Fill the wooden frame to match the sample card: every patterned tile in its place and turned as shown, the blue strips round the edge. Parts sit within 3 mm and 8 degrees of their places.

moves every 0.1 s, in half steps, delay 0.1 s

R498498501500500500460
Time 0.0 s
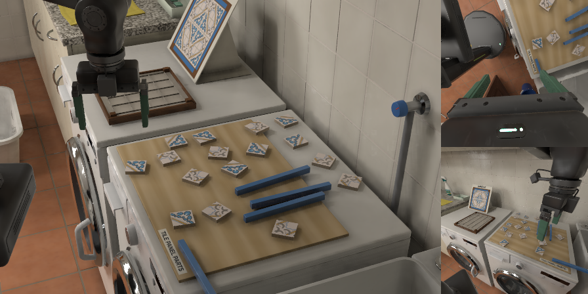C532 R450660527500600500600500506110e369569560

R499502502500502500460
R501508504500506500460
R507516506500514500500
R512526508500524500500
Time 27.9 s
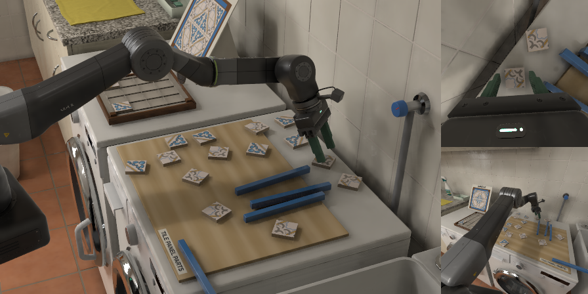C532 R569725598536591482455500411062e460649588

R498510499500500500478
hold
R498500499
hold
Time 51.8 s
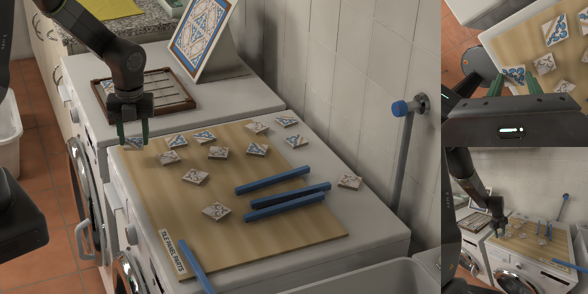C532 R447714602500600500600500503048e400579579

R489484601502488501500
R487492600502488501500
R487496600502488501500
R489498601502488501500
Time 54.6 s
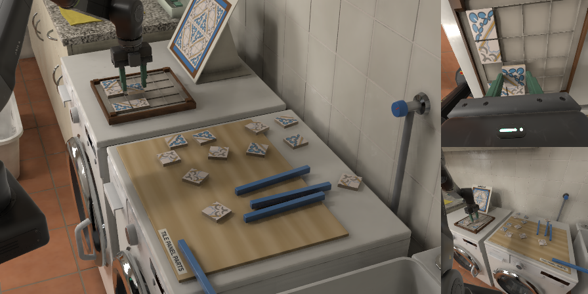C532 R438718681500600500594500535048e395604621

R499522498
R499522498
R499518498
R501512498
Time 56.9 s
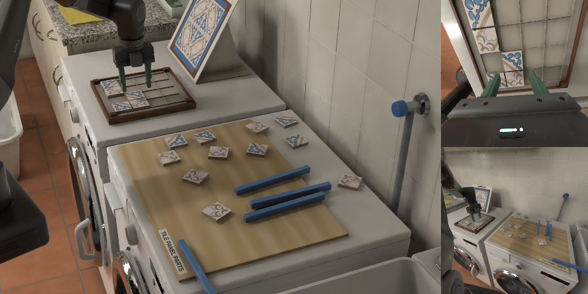C532 R441714674500600500595500532062e396600617

R544482401500522500500
R545490399500524500500
R546494397500524500500
R545496399500524500500
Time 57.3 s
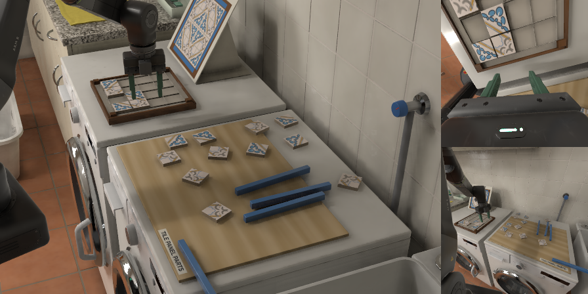C532 R452711652500600500599500515062e401592605

R545498399500524500500
R547498399498524499500
R546498397498524499500
R545500399500524500500
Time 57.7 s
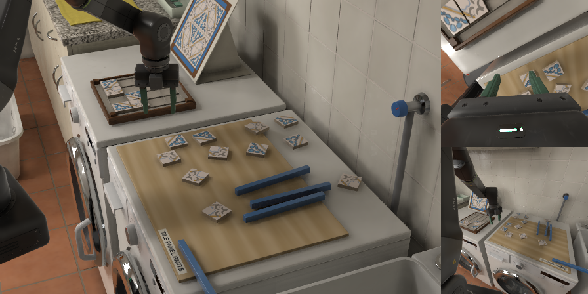C532 R462711630500600500600500496062e406588594

R545500399500524500500
R545498399498524499500
R545500399498524499500
R544504401498524499500
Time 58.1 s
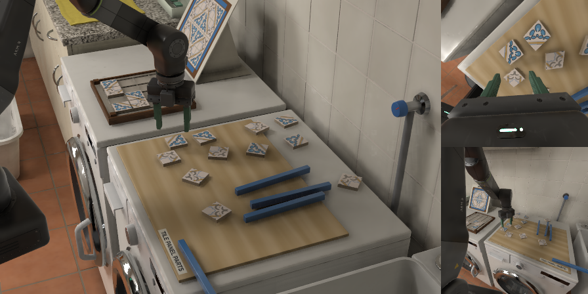C532 R473711607500600500597501478062e412586584

R544508401498522499500
R543512404501522498500
R537518419501522498500
R527524437498520499500
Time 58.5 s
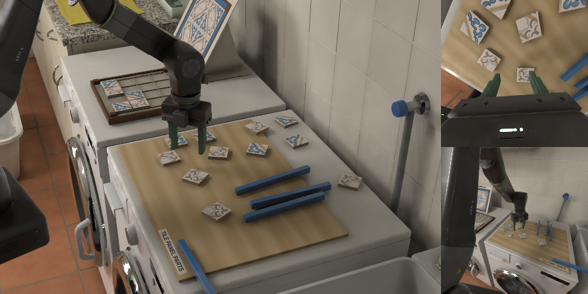C532 R483714586500600501592500461062e419587574

R516524461498516499500
R505520483500510500500
R499510496
hold
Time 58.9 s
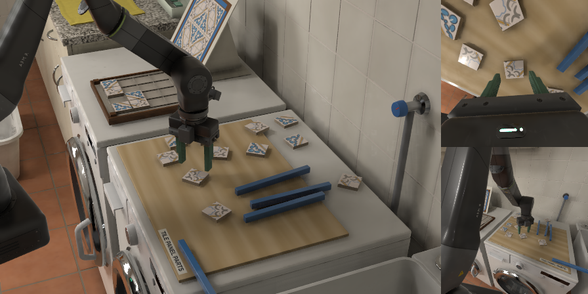C532 R486719579499600501588501452062e425590571

hold
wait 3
R496500501
hold
R498498501
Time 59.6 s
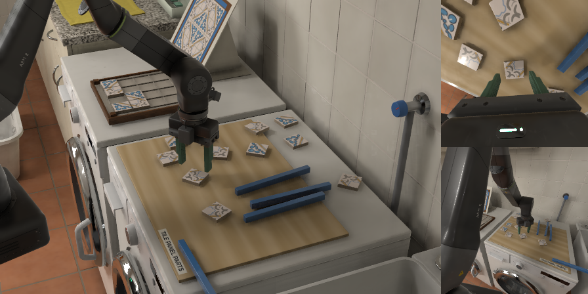C532 R486719579500600500588501452062e426590571

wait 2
R498508501
R499520502
R499526502
R498526499
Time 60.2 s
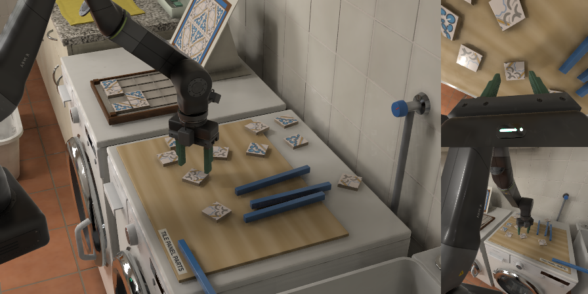C532 R486721579500600500588501452062e427591572

R496522499
R498514499501502498478
R498508499
R498504499498500499500
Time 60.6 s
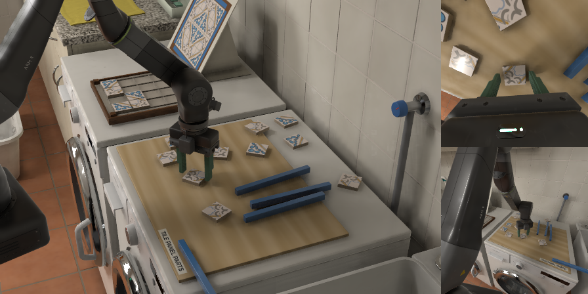C532 R486726580500600501587500451062e430594573

hold
hold
hold
hold
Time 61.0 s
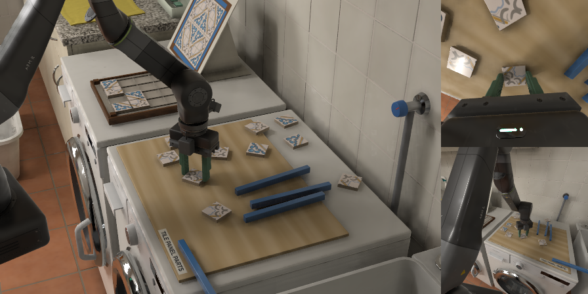C532 R486727579500600500587500451048e430594574

hold
R498482499
R494464505
R483448522500502500500
R470440545500506500500
R457448568500512500500
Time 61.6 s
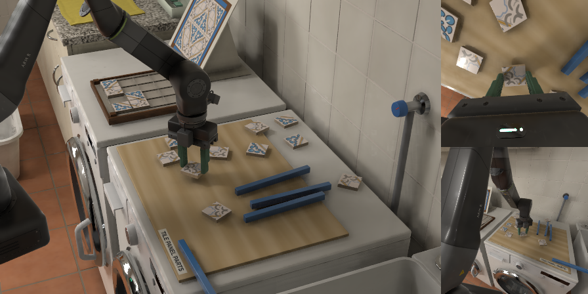C532 R485720582500600500587500451048e425590573

R445464586502516501500
R441480593502518501500
R440488595500518500500
R440494595500518500500
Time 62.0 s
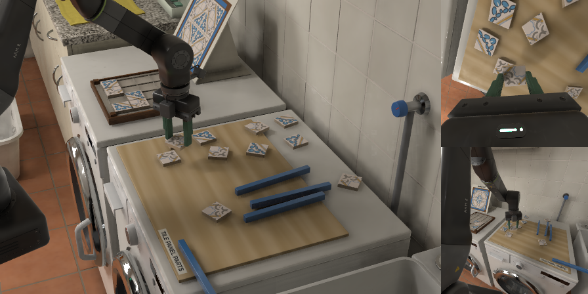C532 R474712599500600500581500441048e414585579

R441496593502520501500
R441496593502520501500
R441498593502518501500
R440500595502518501500
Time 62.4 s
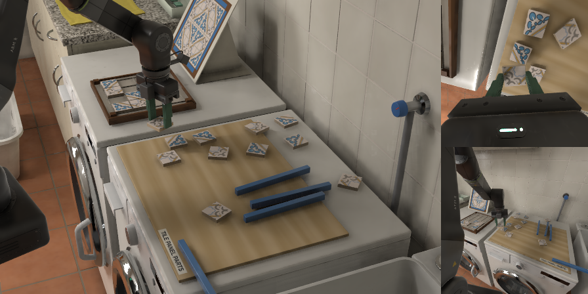C532 R461711620501600500571499430048e406585588

R441498593502520501500
R441498593502518501500
R441500593501518502500
R441500593499520502500
